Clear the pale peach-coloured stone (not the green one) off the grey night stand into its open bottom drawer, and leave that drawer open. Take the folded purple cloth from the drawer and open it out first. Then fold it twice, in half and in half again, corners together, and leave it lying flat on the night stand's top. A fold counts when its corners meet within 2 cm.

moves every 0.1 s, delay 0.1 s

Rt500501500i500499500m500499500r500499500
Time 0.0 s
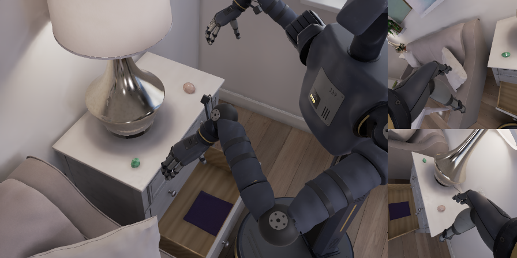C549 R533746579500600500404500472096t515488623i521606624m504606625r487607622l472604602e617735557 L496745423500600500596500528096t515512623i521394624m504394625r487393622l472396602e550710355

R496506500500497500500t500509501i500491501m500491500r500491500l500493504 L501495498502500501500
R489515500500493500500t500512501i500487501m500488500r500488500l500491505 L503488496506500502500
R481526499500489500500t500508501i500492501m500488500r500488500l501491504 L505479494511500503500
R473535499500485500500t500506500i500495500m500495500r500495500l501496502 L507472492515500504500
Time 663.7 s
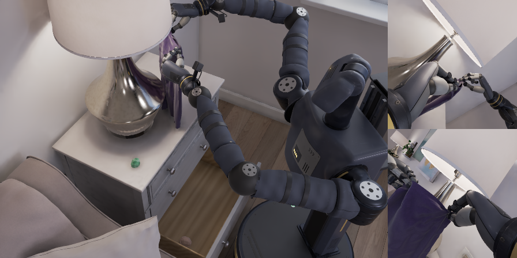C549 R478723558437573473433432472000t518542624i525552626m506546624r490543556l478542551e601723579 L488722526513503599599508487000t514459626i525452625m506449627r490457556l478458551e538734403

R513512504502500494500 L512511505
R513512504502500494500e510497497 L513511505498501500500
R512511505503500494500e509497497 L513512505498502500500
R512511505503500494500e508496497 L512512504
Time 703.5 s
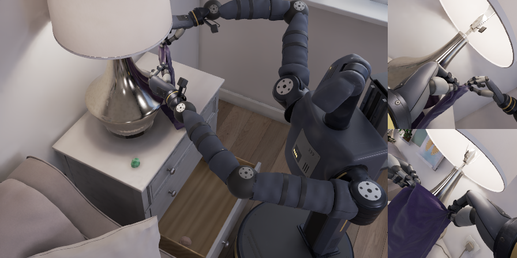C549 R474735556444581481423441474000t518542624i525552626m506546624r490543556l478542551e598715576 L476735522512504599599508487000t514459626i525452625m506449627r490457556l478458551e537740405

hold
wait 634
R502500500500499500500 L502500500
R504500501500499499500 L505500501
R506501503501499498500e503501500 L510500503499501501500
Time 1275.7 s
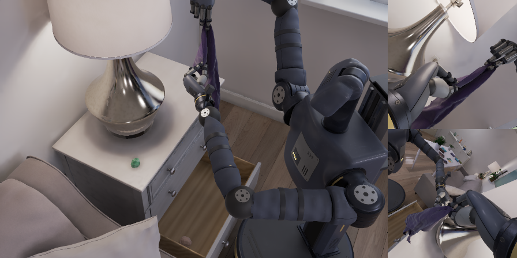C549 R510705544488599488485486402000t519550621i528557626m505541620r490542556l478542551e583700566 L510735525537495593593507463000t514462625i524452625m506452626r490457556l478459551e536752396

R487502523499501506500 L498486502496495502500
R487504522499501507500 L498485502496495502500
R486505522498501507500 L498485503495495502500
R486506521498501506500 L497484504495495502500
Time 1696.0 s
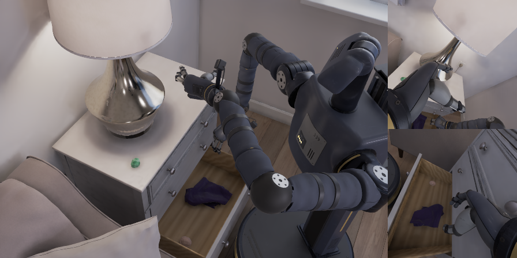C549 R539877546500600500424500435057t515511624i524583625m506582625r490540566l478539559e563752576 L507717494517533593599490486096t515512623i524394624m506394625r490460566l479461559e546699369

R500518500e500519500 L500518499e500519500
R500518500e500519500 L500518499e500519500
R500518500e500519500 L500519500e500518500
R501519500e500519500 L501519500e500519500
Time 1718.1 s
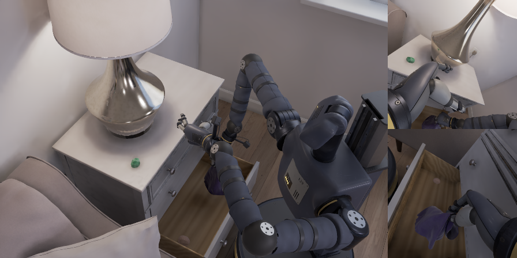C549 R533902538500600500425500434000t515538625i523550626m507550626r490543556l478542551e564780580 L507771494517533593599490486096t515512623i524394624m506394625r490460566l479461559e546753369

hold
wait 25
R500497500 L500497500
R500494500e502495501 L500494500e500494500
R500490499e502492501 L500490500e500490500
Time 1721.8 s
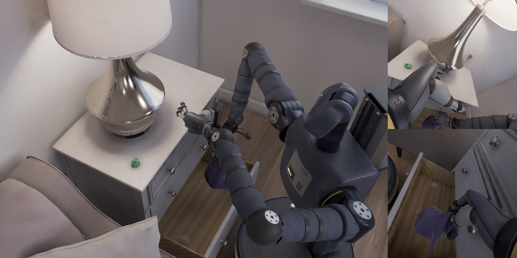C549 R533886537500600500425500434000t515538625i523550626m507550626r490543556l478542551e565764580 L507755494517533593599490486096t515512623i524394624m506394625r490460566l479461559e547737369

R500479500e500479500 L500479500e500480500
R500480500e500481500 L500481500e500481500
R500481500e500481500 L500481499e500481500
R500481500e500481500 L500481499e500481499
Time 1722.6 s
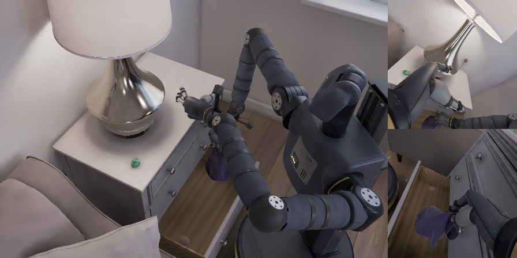C549 R533868537500600500425500434000t515538625i523550625m507550626r490543556l478542551e565746580 L507737494517533593599490486096t515512623i524394624m506394625r490460566l479461559e547720369

R500481500e500481500 L500481500e500481500
R500481500e500481500 L500481500e500482500
R501481500e500481500 L500481499e500481500
R501481500e500481500 L500481499e500481500
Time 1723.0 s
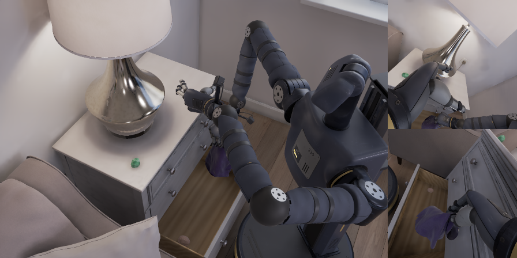C549 R533860537500600500425500434000t515538625i523550625m507550626r490543556l478542551e565738580 L507729494517533593599490486096t515512623i524394624m506394625r490460566l479461559e547711369

R500481500e500481500 L500480500e500481500
R500480500e500481500 L500481500e500481500
R500480500e500480500 L500481500e500481500
R500481500e500481500 L501481500e500481500
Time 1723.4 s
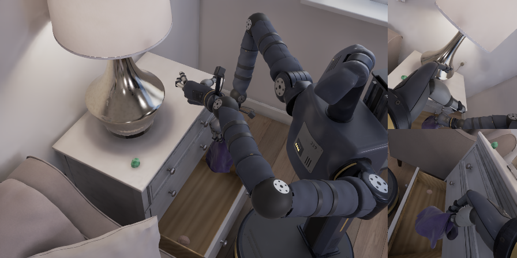C549 R533851538500600500425500434000t515538625i523550626m507550626r490543556l478542551e565729580 L507721494517533593599490486096t515512623i524394624m506394625r490460566l479461559e547703369

R500481499e500481500 L501481499e500481500
R500481499e500481500 L500481500e500481500
R500481500e500482500 L500481500e499482500
R500480500e500480500 L500480500e499480500
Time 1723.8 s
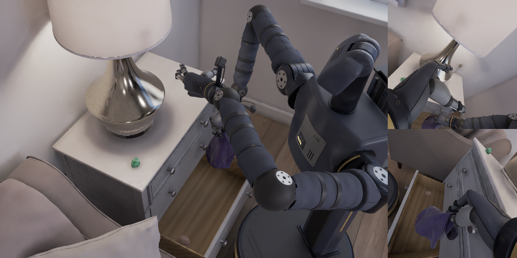C549 R533843537500600500425500434000t515538625i523550625m507550626r490543556l478542551e565721580 L507712494517533593599490486096t515512623i524394624m506394625r490460566l479461559e547694369

R500479500e500479500 L500479499e500479500
R500479500e500479500 L500479499e500479500
R500478500e500478500 L501478500e500479500
R500479500e500479500 L500479500e500479500
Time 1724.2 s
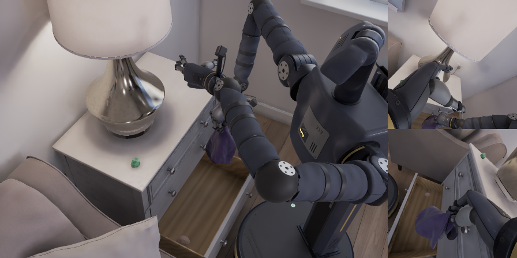C549 R533834537500600500425500434000t515538625i523550625m507550626r490543556l478542551e565712580 L507703493517533593599490486096t515512623i524394624m506394625r490460566l479461559e547685369

R501479500e500479500 L500480500e500479500
R500479500e500479500 L500479500e500480500
R500480500e500480500 L501480500e500481500
R500481500e500482500 L500481499e500481500
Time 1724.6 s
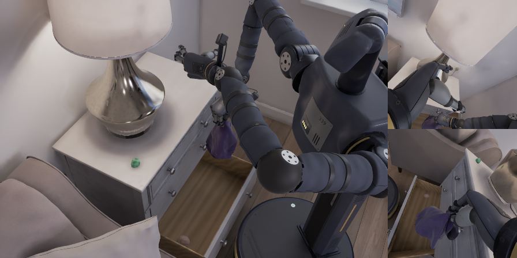C549 R533824538500600500425500434000t515538625i523550625m507550626r490543556l478542551e565702580 L507694494517533593599490486096t515512623i524394624m506394625r490460566l479461559e547676369

R501480500e500481500 L500480499e500480500
R500480499e500480500 L500480500e500480500
R500481499e500481500 L501481500e499481500
R500484500e499484500 L500484500e498483500
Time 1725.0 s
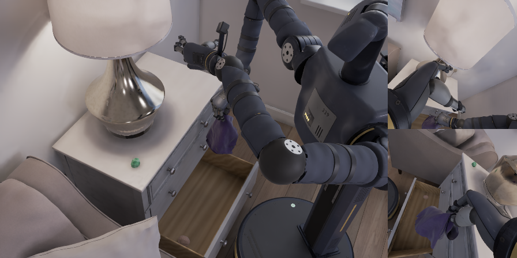C549 R533816538500600500425500434000t515538625i523550625m507550626r490543556l478542551e565694580 L507685494517533593599490486096t515512623i524394624m506394625r490460566l479461559e547667369

R500487500e499487500 L500487500e498486499
R500490499e499491500 L500491500e499491500
R500494500 L500494500e500495500
hold
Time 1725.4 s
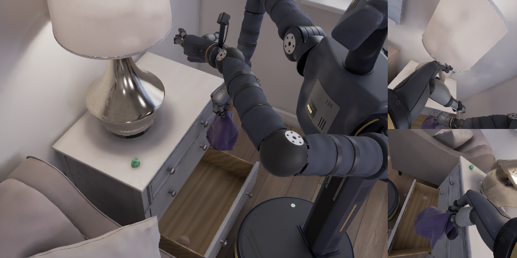C549 R533810537500600500425500434000t515538625i523550625m507550626r490543556l478542551e564688580 L507679494517533593599490486096t515512623i524394624m506394625r490460566l479461559e546661369

R500498500
hold
hold
hold
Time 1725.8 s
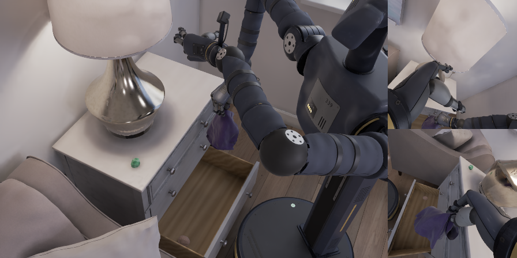C549 R533809538500600500425500434000t515538625i523550625m507550626r490543556l478542551e565687580 L507679494517533593599490486096t515512623i524394624m506394625r490460566l479461559e546661369

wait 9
R502494502499502502500
R503488505498505504500
R504485507498507505500
R504484507497507506500
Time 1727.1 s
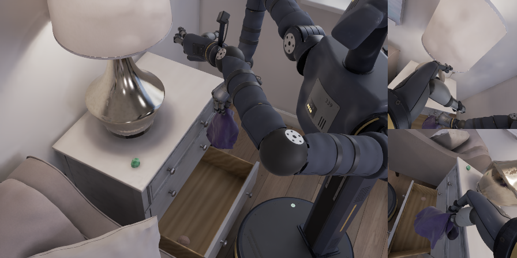C549 R534807538497600498422497437000t515538625i523550625m507550626r490543556l478542551e565685580 L507679494517533593599490486096t515512623i524394624m506394625r490460566l479461559e546661369

R504484507497507506500
R505484507497508506500
R504484507497508506500
R504484507498507506500
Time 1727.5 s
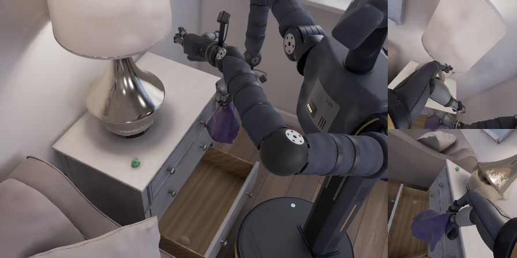C549 R535799542487599495416487447000t515538625i523550625m507550626r490543556l478542551e566679579 L507679494517533593599490486096t515512623i524394624m506394625r490460566l479461559e546661369

R504484507498507506500
R504484507497508506500
R505484507497508506500
R505485507498507506500
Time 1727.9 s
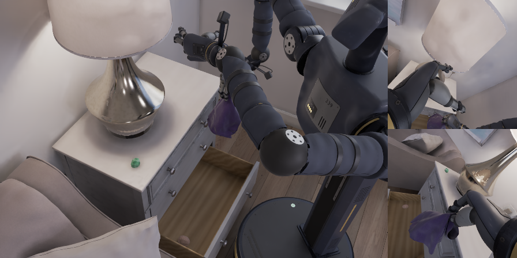C549 R536792545478597493413477457000t515538625i523550625m507550626r490543556l478542551e567675579 L507679494517533593599490486096t515512623i524394624m506394625r490460566l479461559e546661369

R504485507498507506500
R504484506497507506500
R504484506497507506500
R504484507497507506500
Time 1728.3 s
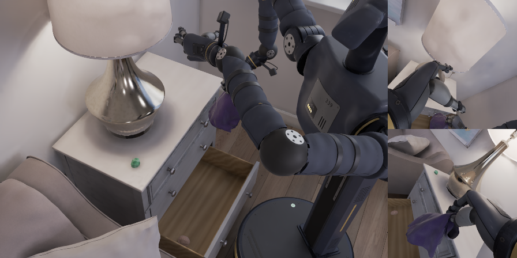C549 R538785548468594492411467468000t514538625i523550625m507550626r490543556l478542551e568672578 L507679494517533593599490486096t515512623i524394624m506394625r490460566l479461559e546661369

R504485507497508506500
R504485507498508506500
R504484506498507506500
R504485506497507506500
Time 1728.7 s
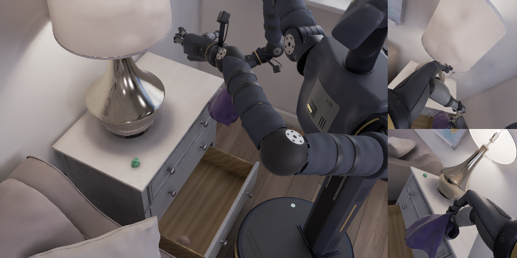C549 R539778551459591493411458480000t514538625i523550625m507550626r490543556l478542551e569669578 L507679494517533593599490486096t515512623i524394624m506394625r490460566l479461559e546661369

R504487505497506505500
R503490504498505504500
R501494503
R500498501500501501500i496482492
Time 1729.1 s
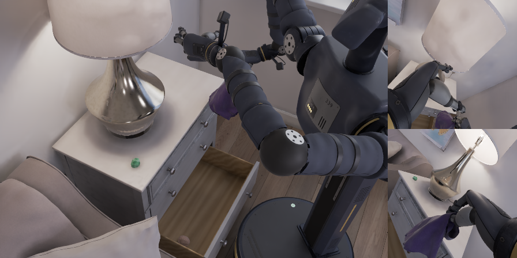C549 R541772553451587494413451490000t514538625i523550625m507549626r490543556l478542551e570668577 L507679494517533593599490486096t515512623i524394624m506394625r490460566l479461559e546661369

hold
hold
Rt505538481
Rm497483490
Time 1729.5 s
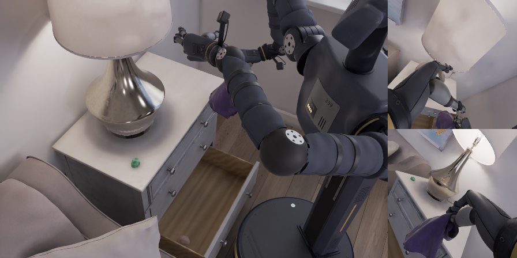C549 R541772554450587494414450491000t514538625i523549625m507549626r490543556l478542551e570668577 L507679494517533593599490486096t515512623i524394624m506394625r490460566l479461559e546661369

hold
hold
Rm497482489
hold
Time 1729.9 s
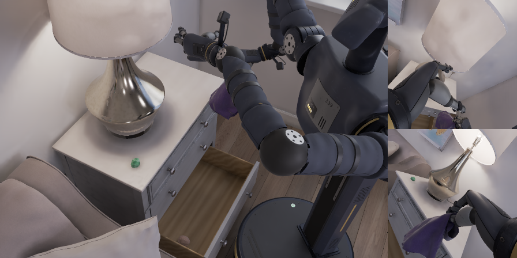C549 R541772554450587494414450491000t514537625i523549625m507549626r490543556l478542551e570668577 L507679494517533593599490486096t515512623i524394624m506394625r490460566l479461559e546661369

hold
hold
hold
L502510499
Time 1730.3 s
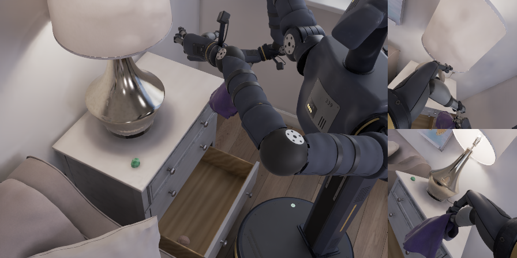C549 R541772554450587494414450491000t514537625i523549625m506549626r490543556l478542551e570668577 L507679494517533593599490486096t515512623i524394624m506394625r490460566l479461559e546661369

L503523498499500500500
L502535497
L503544496498500499500e491535495
L504549496e492538496
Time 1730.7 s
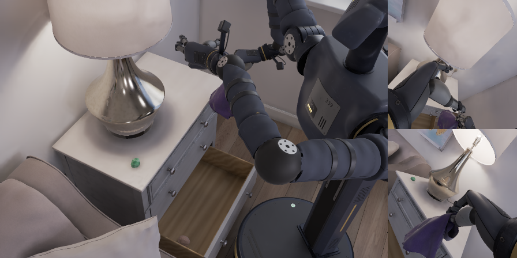C549 R541772554450587494414450491000t514537625i523549625m506549626r490543556l478542551e570668577 L508688493517534593599490486096t515512623i524394624m506394625r490460566l479461559e543669367

L505549497498500500500e494540495
L505549497498500500500e496541497
L505550496498500499500e498541496
L505550496498500499500e501542496
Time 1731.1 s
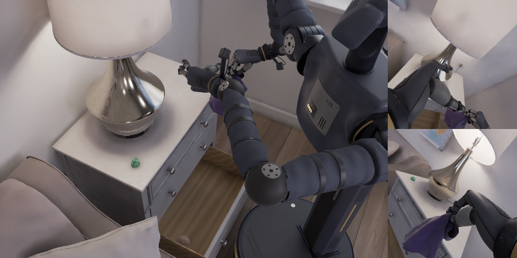C549 R541772554450587494414450491000t514537625i523549625m506549626r490543556l478542551e570668577 L509710491517536592598489486096t515512623i524394624m506394625r490460566l479461559e541687366

L505550496498500500500e503541498
L505550497498500500500e505539498
L505550498498500499500e506538501
L506550501497499499500e507538504
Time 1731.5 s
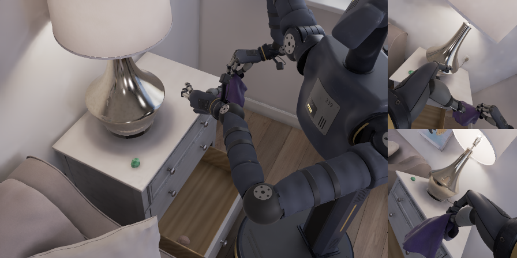C549 R541772554450587494414450491000t514537625i523549625m506549626r490543556l478542551e570668577 L511732490517539590598488486096t515512623i524394624m506394625r490460566l479461559e542705365

L507549503497499499500e508537507
L508548506498500499500e509536509
L508548508498500499500e510534512
L509548509497500499500e511533514
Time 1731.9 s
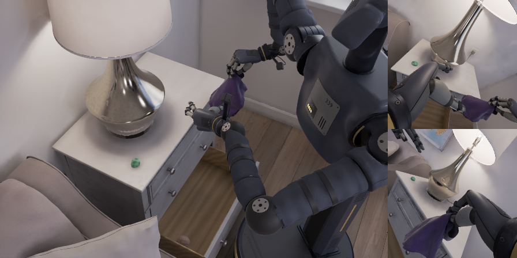C549 R541772554450587494414450491000t514537625i523549625m506549626r490543556l478542551e570668577 L514754491518542589598486487096t515512623i524394624m506394625r490460566l479461559e545721367

L510548509497500499500e512532514
L509546508497500499500e513530514
L508541508e512525514
L506531506498499500500e510518511
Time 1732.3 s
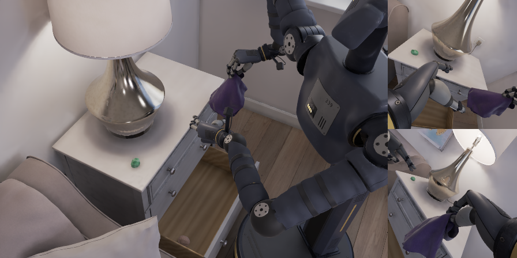C549 R541772554450587494414450491000t514537625i523549625m506549626r490543556l478542551e570668577 L518776495519545587598484487096t515512623i524394624m506394625r490460566l479461559e551735373

L504520504e507512508
L502510501499500500500e503506504
Le501502501
hold
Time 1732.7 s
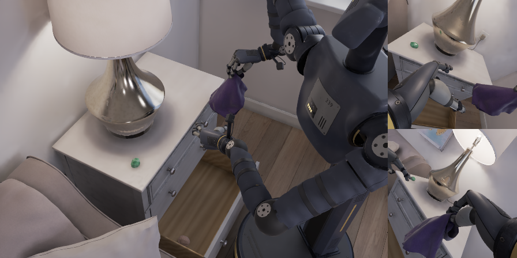C549 R541772554450587494414450491000t514537625i523549625m506549626r490543556l478542551e570668577 L520786497518547586598484488096t515512623i524394624m506394625r490460566l479461559e554741377

L500500500
L500500500
R500501500
R500504502500503500500
R501507504500507500500
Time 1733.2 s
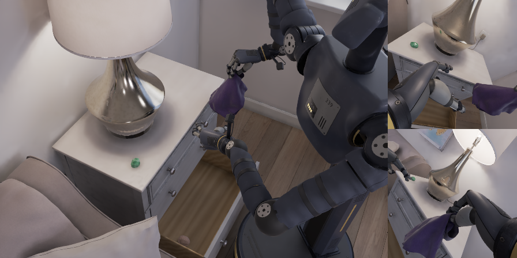C549 R541772554450587494414450491000t514537625i523549625m506549626r490543556l478542551e570668578 L520786497518547586598483488096t515512623i524394624m506394625r490460566l479461559e554741377

R502509505500509499500
R501509506500509499500
R501509506500509500500
R501510506500510500500
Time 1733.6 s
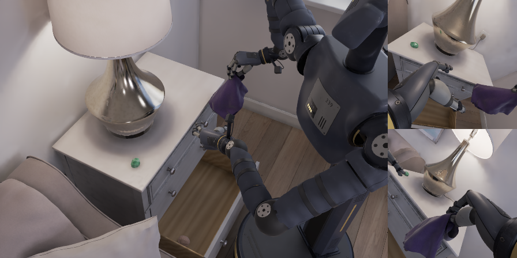C549 R541776556451587500413451501000t514537625i523549625m506549626r490543556l478542551e569673579 L520786497518547586598483488096t515512623i524394624m506394625r490460566l479461559e554741377

R501510505500510499500
R501509505501509499500
R501509506501509499500
R501510506500509499500
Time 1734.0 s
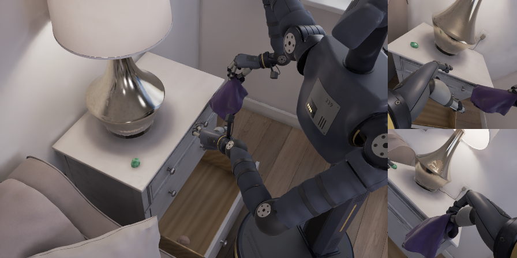C549 R542780559452587507414452514000t514537625i523549625m506549626r490543556l478542551e568679580 L520786497518547586598483488096t515512623i524394624m506394625r490460566l479461559e554741377

R501510506500509500500
R501510506500510500500
R500511506500510499500
R499512506500509499500
